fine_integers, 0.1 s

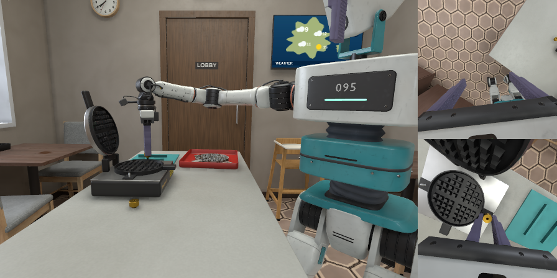R 404 -611 97, 0 0 -100, -41 -91 0, 26. L 475 157 387, 0 0 -100, 0 -100 0, 128. Base. Camera 829 217 290, -67 -73 -15, -74 67 1
40400,-61063,9709,-30680,6638,-9,2571,47506,15680,38690,-31414,-4,-23,12800,0,0,0

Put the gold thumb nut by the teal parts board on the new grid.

40474,-61130,9509,-30682,6640,-9,0,47502,15687,38690,-31413,-3,-23,12800,0,-2,-1
